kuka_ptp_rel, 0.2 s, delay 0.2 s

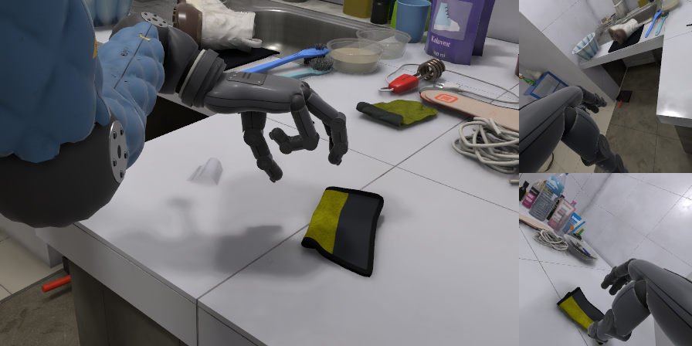R joints 3 4 5 89 -60 -98 92, 337 -485 87, -11 -45 -89, -19 -86 46, 59, tips 17 7 124, 27 83 125, 6 83 125, -13 40 67. L joints 16 -4 -56 111 -21 -100 49, 361 -41 186, 0 0 -100, -100 0 0, 96, tips 17 13 122, 29 -106 123, 6 -107 125, -18 -107 121. Torso joints 506. Camera -282 -376 409, 87 -8 -48, -7 -100 4

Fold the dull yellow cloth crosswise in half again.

R: PTP_REL {A1 -6.39, A2 3.98, A3 3.27, A4 7.02, A5 10.85, A6 7.80, A7 -8.78}
R: GRIP(56.6)
L: PTP_REL {A1 -0.01, A2 0.07, A3 0.06, A4 0.05, A5 0.06, A6 0.04, A7 -0.01}
